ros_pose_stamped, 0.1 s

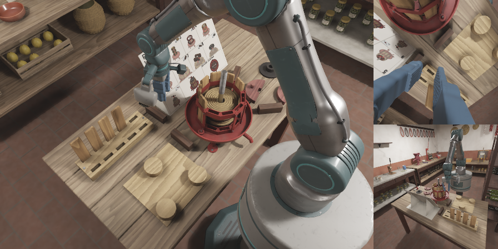R 557 -7 262, 0 0 -100, -39 92 0, 26. Base. Camera 98 430 1029, 35 -43 -83, -79 -62 -1
pose: {position: {x: 0.5575, y: -0.0070, z: 0.2621}, orientation: {x: -0.198, y: 0.980, z: 0.000, w: 0.001}}
gripper: {position: 0.0260}
base: {forward: 0.0000, left: 0.0000, turn_left: 0.000}

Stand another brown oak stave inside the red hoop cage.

pose: {position: {x: 0.5736, y: 0.0048, z: 0.2588}, orientation: {x: -0.279, y: 0.960, z: 0.000, w: 0.001}}
